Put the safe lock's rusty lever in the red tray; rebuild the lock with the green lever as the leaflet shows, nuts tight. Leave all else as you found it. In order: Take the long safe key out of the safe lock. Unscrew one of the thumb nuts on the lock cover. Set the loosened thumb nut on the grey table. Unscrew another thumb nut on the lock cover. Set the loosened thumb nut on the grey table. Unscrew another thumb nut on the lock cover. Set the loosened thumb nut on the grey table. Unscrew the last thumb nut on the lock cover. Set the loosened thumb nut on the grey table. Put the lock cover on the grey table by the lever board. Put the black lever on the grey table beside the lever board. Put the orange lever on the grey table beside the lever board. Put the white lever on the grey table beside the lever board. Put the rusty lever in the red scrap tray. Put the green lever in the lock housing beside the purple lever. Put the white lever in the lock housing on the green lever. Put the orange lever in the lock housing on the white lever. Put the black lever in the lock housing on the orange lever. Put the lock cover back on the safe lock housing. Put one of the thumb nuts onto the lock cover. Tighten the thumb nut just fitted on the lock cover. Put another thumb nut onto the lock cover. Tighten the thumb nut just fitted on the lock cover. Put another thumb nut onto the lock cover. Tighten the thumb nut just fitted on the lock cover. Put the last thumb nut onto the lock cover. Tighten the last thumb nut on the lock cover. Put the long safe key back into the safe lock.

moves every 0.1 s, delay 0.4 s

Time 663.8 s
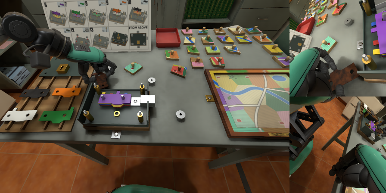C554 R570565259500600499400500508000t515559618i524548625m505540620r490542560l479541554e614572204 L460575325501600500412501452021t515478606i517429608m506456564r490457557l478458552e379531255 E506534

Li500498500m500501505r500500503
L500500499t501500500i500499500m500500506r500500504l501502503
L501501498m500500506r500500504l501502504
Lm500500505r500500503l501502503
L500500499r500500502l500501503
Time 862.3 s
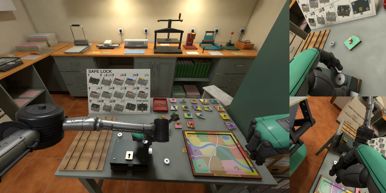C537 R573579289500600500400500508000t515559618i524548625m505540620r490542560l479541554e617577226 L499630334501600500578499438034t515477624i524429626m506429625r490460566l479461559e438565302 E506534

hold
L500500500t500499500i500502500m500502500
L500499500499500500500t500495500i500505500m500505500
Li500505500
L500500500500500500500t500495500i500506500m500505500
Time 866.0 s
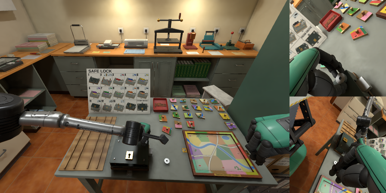C537 R573579289500600500400500508000t515559618i524548625m505540620r490542560l479541554e618577225 L499629335499600500464500407017t516471625i524438626m507439625r490457556l478458551e412550298 E506534

L501501498499535500500t500488497i498509498m499504499e512468508
L500500499500530500500m499505498e515472508
L499500500501524500500t503488497e508489504
L500500500500521500500e498511499
L500500500500525500500e491532495
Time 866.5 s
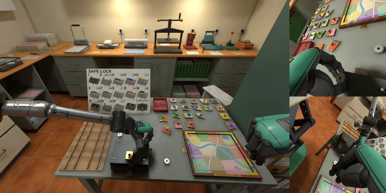C537 R573579289500600500400500508000t515559618i524548625m505540620r490542560l479541554e618577225 L499630335499600500414499448017t514470624i524438626m506438625r490457556l478458551e410538298 E506534

L499500499500531500500e494538495
L499501499500535500500t501489497i499508497m500503499e504532499
L499500499499537500500t501488497i499509497e514523504
L500500499499537500500e521516507
L499500499500537500500i498509497e526511509
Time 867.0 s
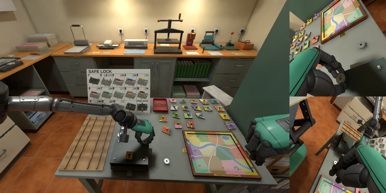C537 R573579289500600500400500508000t515559618i524548625m505540620r490542560l479541554e618577225 L500629335499600501400499492016t516470625i524438626m506439625r490457556l478458551e410545298 E506534

L499500499500537500500e529507510
L499500499500537500500t501490498i498508498e532506510
L499500500500536501500t501492498i499507498m501503499e534504509
L499500500500536501500t502491497e536501508
L499500500501536501500t502492498m500502499e537500506
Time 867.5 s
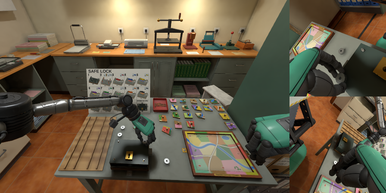C537 R573579289500600500400500508000t515559618i524548625m505540620r490542560l479541554e617577225 L500630335500600501417500556016t515470624i524438626m506439625r490457556l478458551e421553301 E506534

L498500500501536501500e536500504
L498500500500536501500e535499502
L499500500500536501500m500503499e534499501
L499500500500537500500e530498500
L499500500500537500500e527497499
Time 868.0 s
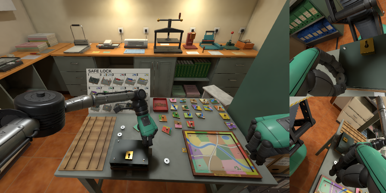C537 R573579289500600500400500508000t515559618i524548625m505540620r490542560l479541554e617577225 L500630335501600501469499595017t514470624i524438626m506438625r490457556l478458551e439554305 E506534

L499500500501536501500e523496499
L500500501501536501500t502490497e519495499
L500500501500532501500e513495499
L500500500500525500500e508496499
L500500501500516500500t501495499i499503499m500501500e504496499
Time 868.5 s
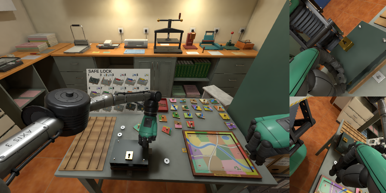C537 R573579289500600500400500508000t515559618i524548625m505540620r490542560l479541554e617577226 L500630334501600500535499594017t514471625i524439626m506439625r490457556l478458551e454553305 E506534

Lt500500501i500501500m500500501
Lt500501500i500499500m500499500
Lt500502500i500499500m500498500
Li500498499m500498499
Lt500503500i500497500m500497500
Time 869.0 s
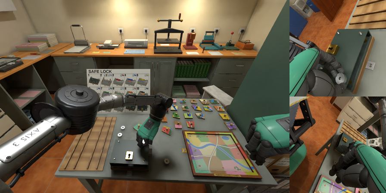C537 R573579289500600500400500508000t515559618i524548625m505540620r490542560l479541554e617577226 L500630334500600500568500573018t514471625i524438626m506438626r490457556l478458551e459551305 E506534

Lt500506500i500491500m500492500r500500503l500501503
Lt501505500i500493500m500492500r500501504
Lt501503500m500495500r500502507l501502506
Ll500501503
Lr500500503l500500503
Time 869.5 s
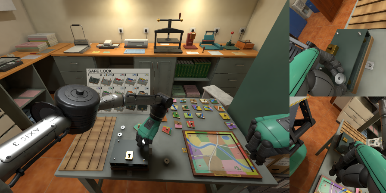C537 R573579289500600500400500508000t515559618i524548625m505540620r490542560l479541554e617577225 L500630334500600500567499574027t514475625i524433626m506433625r490457556l478458551e459551305 E506534

Lr500500502l500500502
Lr500500502
Lr500500502
Lr500500502l500500501
hold
Ll501501501
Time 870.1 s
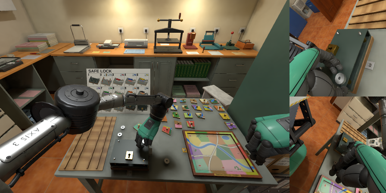C537 R573579289500600500400500508000t515559618i524548625m505540620r490542560l479541554e617577226 L500630334500600500567499574035t515478625i524428626m506428625r490459565l478460558e459551305 E506534

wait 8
L499499499500493500500
L499499500500483500500
L500500500500468500500
L501500500500457500500
L500500500500451500500e472504502
L499500500500450499500e463501502
L499500500500450499500e455501500
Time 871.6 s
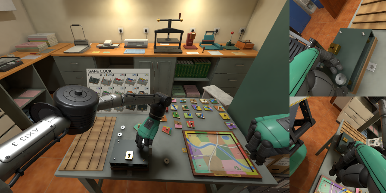C537 R573579289500600500400500508000t515559618i524548625m505540620r490542560l479541554e617577226 L500629334500600501554499584035t515478625i524428626m506428625r490459566l479461559e457553305 E506534

L499499500500449499500e450501496
L499499499500449499500e448500493
L500498500500450499500e449497490
L500500499500450499500e451496487
L500500499500450499500e455492486
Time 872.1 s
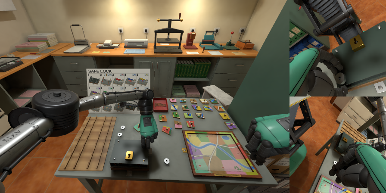C537 R573579289500600500400500508000t515559618i524548625m505540620r490542560l479541554e617577225 L500630335499600501469499595035t515478625i524428626m506428625r490459566l479461559e438554305 E506534

L500499500501450499500e461486486
L500499499501452499500e470481489
L501499499501462498500i500501500e483476495
L501499499500473498500e494476500
L500500500500479499500
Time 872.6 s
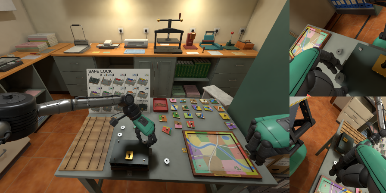C537 R573579289500600500400500508000t515559618i524548625m505540620r490542560l479541554e617577225 L500630335499600500406499533035t515478625i524428626m506428625r490459566l479461559e414551299 E506534

L500500500500480500500e506473504
L500499499500479500500
L500499498500479500500
L501500498500478500500
L501500500500477500500
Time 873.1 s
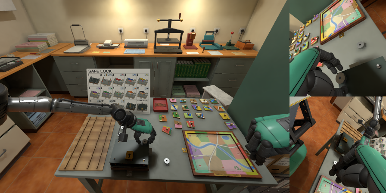C537 R573579289500600500400500508000t515559618i524548625m505540620r490542560l479541554e617577225 L499630335500600500403500476035t515478625i524429626m506428625r490459566l479461559e411538299 E506534

L499500501500476500500
L499500501500470500500
L500500500500460500500e504525499
L501499500501452500500e515523505
L501499501501450500500e525521509
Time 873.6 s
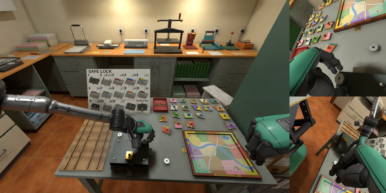C537 R573579289500600500400500508000t515559618i524548625m505540620r490542560l479541554e617577226 L500630334500600500420499440035t515478625i524429626m506428625r490459566l479461559e409542297 E506534

L501500501500449500500e532521511
L501500500500449500500e538519511
L501501499500450501500e541520509
L501501499500450501500e542520506
L501501499499450501500e542520503
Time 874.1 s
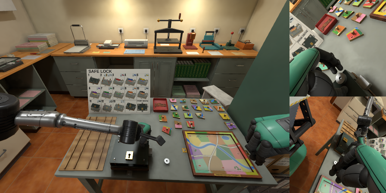C537 R573579289500600500400500508000t515559618i524548625m505540620r490542560l479541554e617578226 L499630335501600500485500401035t515478625i524429626m506428625r490459566l479461559e417554300 E506534

L500500499499450501500t500499500i500501500m500501500e540519500
L500500498499458501500t500496499i500502499m500502499e532516498
L501500498499470501500t501492498i499504499m500504499r500500498l500499499e523511498
L501500499499483501500t500499500i499500500m500501500r500501500l500500501
L500500499i500499501l500500501
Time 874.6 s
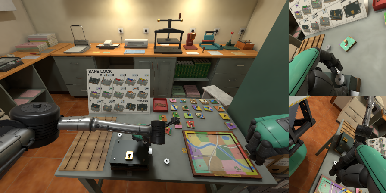C537 R573579289500600500400500508000t515559618i524548625m505540620r490542560l479541554e617577226 L499630335501600501570500428035t515478625i524429626m506428625r490459566l479461559e437564302 E506534

L499500499500499500500r500500501
hold
Lt500495500i500506500m500505500
hold
Lt500495500i500507500m500505500
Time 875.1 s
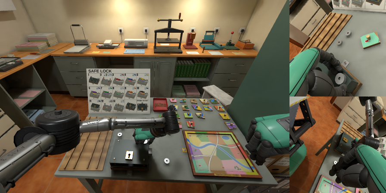C537 R573579289500600500400500508000t515559618i524548625m505540620r490542560l479541554e617577226 L500629334500600500592500460030t515475624i523430626m506430625r490460566l479461560e443567301 E506534

Lt500496500i500506500m500505500
Lt500501500i500507500m500505500
Lt500499500i500503499m501500500
Lt500494498i499504498m500501499r500500499l500500499
L501500500t501489497i499504498m500502498r500500497l500500497
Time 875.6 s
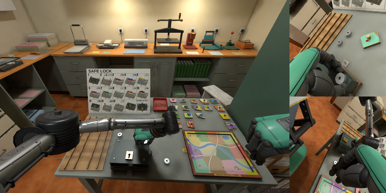C537 R573579289500600500400500508000t515559618i524548625m505540620r490542560l479541554e617577226 L500630334500600500592500460020t515471625i524437626m506436625r490460566l479461560e443567301 E506534

Lt501487496i499506498m500505498
L500499500t501488497i499507498m500505498r500500497l501500497
Lr500500497l501499497
Lr500500497
Lr500500497l500500498
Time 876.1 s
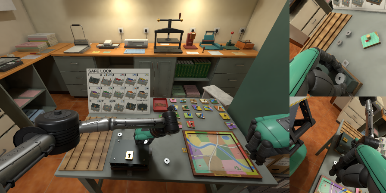C537 R573579289500600500400500508000t515559618i524548625m505540620r490542560l479541554e617577225 L500630334500600500592500460018t515470624i524439626m506437625r490460564l479461558e443567301 E506534

L500498500r500500497l500500498
hold
Lr500499498l500499498
hold
hold
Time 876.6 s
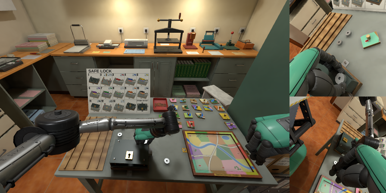C537 R573579289500600500400500508000t515559618i524548625m505540620r490542560l479541554e617577226 L500630334500600500592500460017t515470624i524439626m506437625r490460560l479460554e443567301 E506534

Lr500499498l500499499
L500499500500503500500
L500499500500510500500
L500499500500519500500r499498499
L500498500500528500500
L500498500500534500500e475485502
L499499500500536500500e473483502
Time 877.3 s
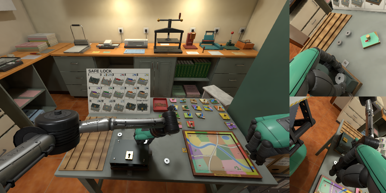C537 R573579289500600500400500508000t515559618i524548625m505540620r490542560l479541554e617577225 L500630334500600500590500457017t515470624i524439626m506437625r490458556l478458551e442566301 E506534

L499499500500536500500e472483500
L499499500500536500500e471485498
L500498500500536500500e470485496
L500499500500536500500e470486494
L499499500500536499500e471486493
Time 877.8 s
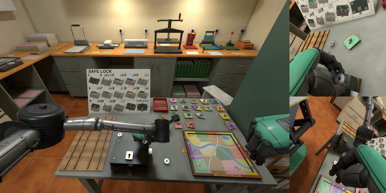C537 R573579289500600500400500508000t515559618i524548625m505540620r490542560l479541554e617578225 L499630334500600500554500416017t516470624i524439626m506438625r490457556l478458551e430560302 E506534

L499499500500536499500e472485492
L499499500500536500500
L499498500500536500500
L499499500500536499500
L499499500499536499500e489480497
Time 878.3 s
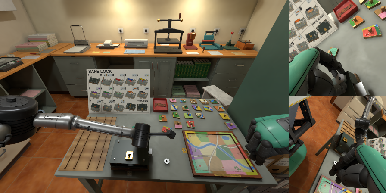C537 R573579289500600500400500508000t515559618i524548625m505540620r490542560l479541554e617578226 L499630334500600500491500400017t516470624i524439626m506438625r490457556l478458551e416552299 E506534

L499500500499536500500e498474502
L500500500499535500500e507470506
L500500500499532500500e514468508
L499500501500527499500e513479506
L500499502500523499500e504499502
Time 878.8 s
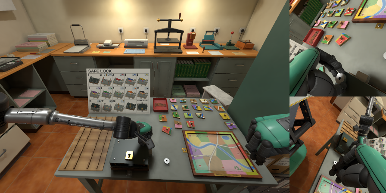C537 R573579289500600500400500508000t515559618i524548625m505540620r490542560l479541554e618577226 L499629334499600500431500428017t516470624i524439626m506437625r490457556l478458551e409543297 E506534

L500500501500522500500e495520497
L500500501500527500500e491538494
L499499501500533500500e498537496
L499500501500536500500
L500499500500537500500
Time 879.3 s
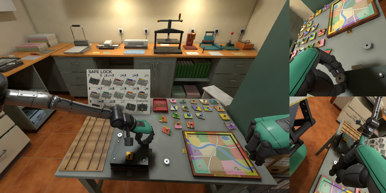C537 R573580289500600500400500508000t515559618i524548625m505540620r490542560l479541554e617578226 L500630335500600500404500471017t516470624i524439626m506438625r490457556l478458551e411538299 E506534

L500499500500537500500
L500499500500537500500e528509510
L500499501500537500500e532505511
L500499501500537501500e535504511
L500499500500536501500t498489497e536503509
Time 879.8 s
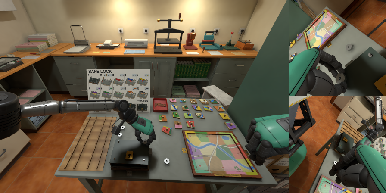C537 R573579289500600500400500508000t515559618i524548625m505540620r490542560l479541554e617578225 L500630335500600501405500531017t517470624i524439626m506438625r490457556l478458551e416552300 E506534

L500499500500536501500e537501507
L500499500500537501500e538500506
L500499500500537501500e538500504
L500499500501537501500e536499502
L500499500501537502500e534497500
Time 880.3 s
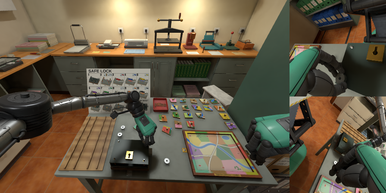C537 R573579289500600500400500508000t515559618i524548625m505540620r490542560l479541554e617577225 L500630335501600501444500583017t516470624i524439626m506437625r490457556l478458551e433554304 E506534

L500499500501537502500e532497500
L500499500500537502500e527497499
L500499500500537501500e522496499
L500499500501536501500e517495499
L500499500501530501500e512494499
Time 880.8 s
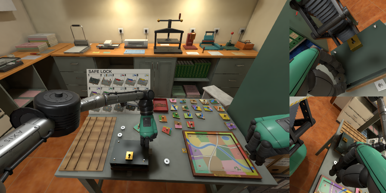C537 R573579289500600500400500508000t515559618i524548625m505540620r490542560l479541554e617578225 L500630334501600501507499600017t516470624i524439626m506437625r490457556l478458551e451554306 E506534

L500499500501522501500t500492498i499505499m500504499
L500499500501513501500t500497499i500502499m500502499
Lt500501500i500499500m500499500
L500499500500501501500i500499500m500499500
Lt500501500i500498500m500498500
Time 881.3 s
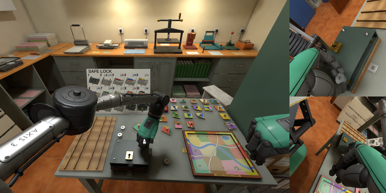C537 R573579289500600500400500508000t515559618i524548625m505540620r490542560l479541554e617578225 L500630334502600500562499579017t515470624i524439626m506437625r490457556l478458551e458551305 E506534

Lt500502500i500498500m500498500
Lt500505500i500494500m500495500r500501501l500500501
Lt499507500i499492500m500494500r500502504
Lt499504500r500501503l501502505
Lr500501506l500501503
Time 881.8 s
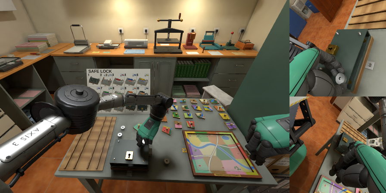C537 R573579289500600500400500508000t515559618i524548625m505540620r490542560l479541554e617578225 L500629334501600500568499573021t516472624i525437626m506435625r490457556l478458551e459551305 E506534

Ll501503504
Lr500500504l501502503
Lr500500502l501501503
Lr500500502
hold
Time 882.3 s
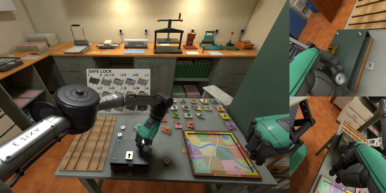C537 R573579289500600500400500508000t515559618i524548625m505540620r490542560l479541554e617578225 L500629334500600500568499574034t515478624i524429626m507429625r490459561l478460555e459551305 E506534

Lr500500501l500500501
Lr500501501
hold
hold
hold
L500501499
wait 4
